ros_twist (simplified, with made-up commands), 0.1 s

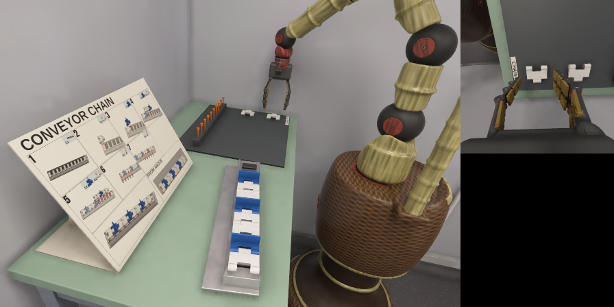R 463 -256 75, 0 0 -100, 100 9 0, 76. Camera 310 915 485, 24 -83 -51, -95 -32 6

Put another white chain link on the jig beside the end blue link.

twist: {linear: {x: 0.002, y: -0.001, z: -0.051}, angular: {x: 0.00, y: 0.00, z: 0.00}}
gripper: {position: 0.076}
